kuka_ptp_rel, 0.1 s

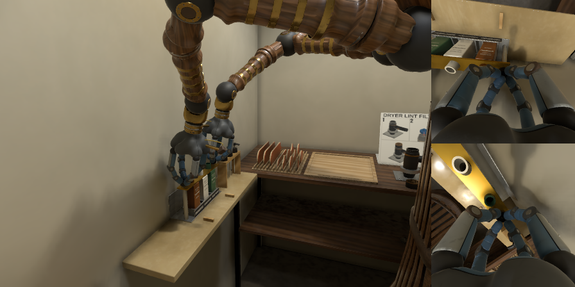R joints 33 97 -115 105 -104 60 -24, 710 -123 162, 23 0 -97, 19 -98 5, 17, tips 0 -20 178, 16 0 175, 0 16 175, -18 3 175. L joints 30 106 -124 106 -99 49 -139, 707 127 161, 24 -1 -97, -76 63 -19, 5, tips 0 18 177, 15 -5 174, -1 -7 170, -18 2 177. Torso joints 454. Base. Camera 201 961 552, 40 -88 -27, -91 -41 -4

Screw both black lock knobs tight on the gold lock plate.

R: PTP_REL {A1 0.11, A2 -0.09, A3 0.22, A4 0.03, A5 -0.01, A6 0.09, A7 1.56}
R: GRIP(15.8)
R: SET_thumb({thumb_x 0.0, thumb_y -2.3, thumb_z 1.2})
R: SET_index({index_x 1.2, index_y -0.1, index_z 0.9})
R: SET_ring({ring_x -0.5, ring_y 1.1, ring_z 0.1})
L: PTP_REL {A1 0.02, A2 0.13, A3 -0.01, A4 -0.02, A5 0.33, A6 -0.08, A7 -2.00}
L: GRIP(5.9)
L: SET_thumb({thumb_x 0.0, thumb_y 5.4, thumb_z 2.6})
L: SET_index({index_x 7.6, index_y -0.3, index_z 3.6})
L: SET_middle({middle_x 0.0, middle_y -7.1, middle_z 3.2})
L: SET_ring({ring_x -7.6, ring_y 0.0, ring_z 3.7})
